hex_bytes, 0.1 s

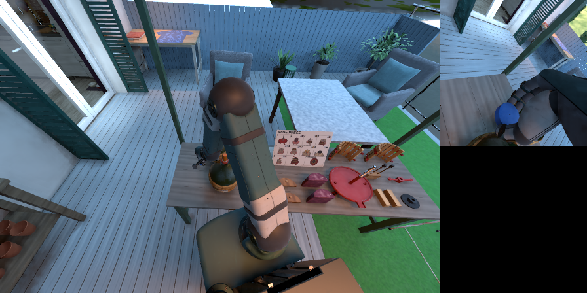R -105 742 485, -1 100 1, -48 -1 88, 34, tips 16 21 124, 21 71 125, 4 69 125. Base. Head -17 52. Camera 1804, 0 78 62, 100 0 0

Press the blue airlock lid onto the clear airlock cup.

7657EA77A8107FA854CC8800800800800800800800800800800800800800800
